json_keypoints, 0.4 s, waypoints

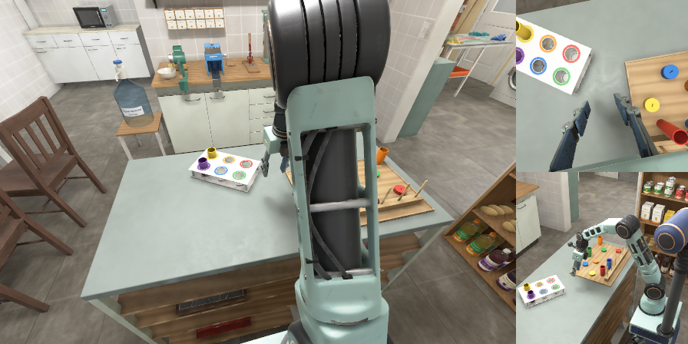R 555 -74 135, 22 2 -97, 10 -100 0, 56. Base. Camera 1 116 643, 72 -17 -67, -23 -97 0
{"arm": {"points": [528.6, -76.2, 252.3, 551.7, -35.8, 135.4, 559.2, -111.2, 135.4]}, "base": [0.0, 0.0, 0.000]}

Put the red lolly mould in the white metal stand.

{"arm": {"points": [455.9, -199.3, 256.2, 468.0, -161.4, 136.9, 469.7, -237.1, 137.0]}, "base": [0.0, -0.1, 0.000]}
